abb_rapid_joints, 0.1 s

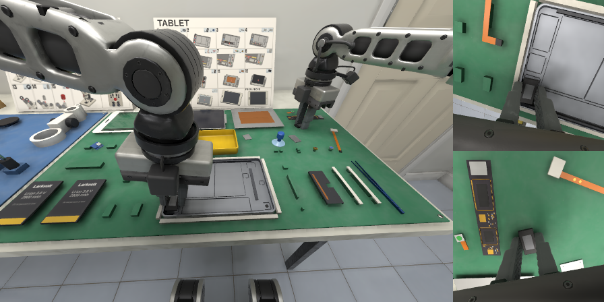R joints 111 36 -108 72 -73 90 -71, 540 -238 12, 1 -1 -100, -97 -25 0, 20. L joints 125 26 -102 128 119 -86 98, 272 96 19, 0 19 -98, 5 -98 -19, 20. Torso joints 164. Base. Head 0 41. Camera 124 0 260, 75 0 -66, 0 -100 0
T_ROB_R: MoveAbsJ [110.7,35.7,-108.3,72.3,-72.9,89.6,-70.8], vmax, fine, tool0;
T_ROB_R: g_MoveTo 19.6;
T_ROB_L: MoveAbsJ [124.8,26.5,-101.8,128.1,118.9,-86.4,97.7], vmax, fine, tool0;
T_ROB_L: g_MoveTo 19.6;
Set_torso [163.6];
Set_base [0.0,0.0,0.0];
Set_head [0.0,41.4];

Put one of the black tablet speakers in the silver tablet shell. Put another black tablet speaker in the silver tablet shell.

T_ROB_R: g_MoveTo 17.5;
T_ROB_L: MoveAbsJ [124.8,26.6,-101.8,128.0,118.9,-86.5,97.5], vmax, fine, tool0;
T_ROB_L: g_MoveTo 17.5;
Set_base [-0.1,0.0,0.0];
